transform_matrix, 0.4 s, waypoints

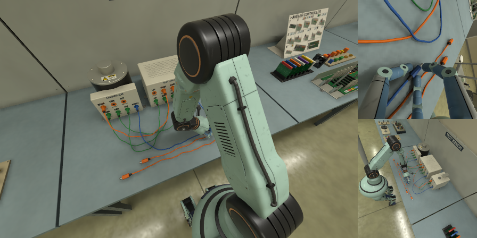R 340 -127 21, 0 -72 -70, -86 -36 36, 24, tips 0 -20 146, 17 10 146, -18 10 146. Base. Head -22 55. Camera 39 183 670, 53 -22 -82, -38 -93 0
matrix: 0.509 -0.861 0.004 0.340 -0.598 -0.357 -0.718 -0.127 0.620 0.363 -0.696 0.021; gripper: 0.024; thumb: 0.000 -0.020 0.146; index: 0.017 0.010 0.146; middle: -0.018 0.010 0.146
base: 0.000 0.000 0.000
head: -0.385 0.961

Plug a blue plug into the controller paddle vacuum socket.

matrix: 0.509 -0.861 0.004 0.339 -0.598 -0.357 -0.718 -0.128 0.619 0.363 -0.696 0.016; gripper: 0.025; thumb: 0.000 -0.022 0.148; index: 0.018 0.010 0.146; middle: -0.017 0.008 0.146
